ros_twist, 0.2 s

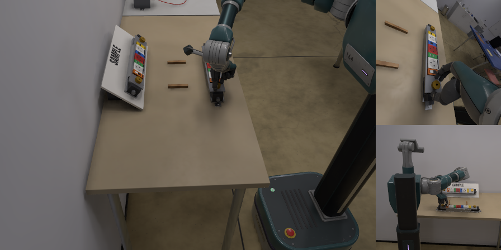R 420 -241 59, 0 0 -100, -52 -86 0, 35, tips 14 22 124, 24 71 125, 6 72 125, -10 40 66, -21 39 59. Base. Camera 673 644 744, -11 -70 -70, -99 14 2

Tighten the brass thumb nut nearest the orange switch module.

twist: {linear: {x: -0.003, y: -0.003, z: -0.004}, angular: {x: -0.01, y: 0.04, z: 1.87}}
gripper: {position: 0.035}
thumb: {thumb_x: 0.000, thumb_y: 0.000, thumb_z: 0.000}
index: {index_x: 0.000, index_y: 0.000, index_z: 0.000}
middle: {middle_x: 0.000, middle_y: 0.000, middle_z: 0.000}
ring: {ring_x: 0.000, ring_y: 0.000, ring_z: 0.000}
little: {little_x: 0.000, little_y: 0.000, little_z: 0.000}
cmd_vel: {linear: {x: 0.000, y: 0.000}, angular: {z: 0.00}}
